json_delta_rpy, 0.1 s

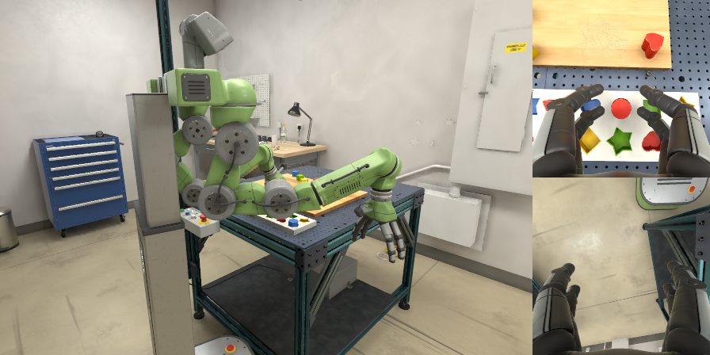R 451 -365 89, 0 0 -100, 0 100 0, 126, tips 18 -74 147, 18 74 147, -18 74 147, -18 -74 147. L 440 162 87, 49 13 -86, 26 -97 0, 50, tips 18 33 147, 18 -33 147, -18 -33 147, -18 33 147. Base. Camera -224 -949 523, 45 86 -25, 89 -46 -1

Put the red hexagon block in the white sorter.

{"left": {"position": {"x": 0.3, "y": -0.3, "z": 4.6}}}
